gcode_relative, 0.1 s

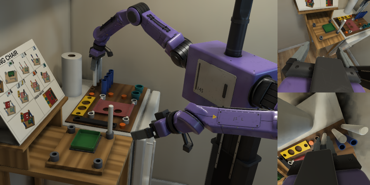R 213 -816 995, 10 -18 -98, -87 -49 0, 20. L 474 45 1139, 20 -79 -57, -97 -24 0, 94. Base. Camera 1059 785 1735, -53 -72 -44, -82 56 7

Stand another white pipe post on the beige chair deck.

T1 G91 G1 X0.2 Y0.3 Z4.4 A0.0 B0.0 C0.0 S0.0
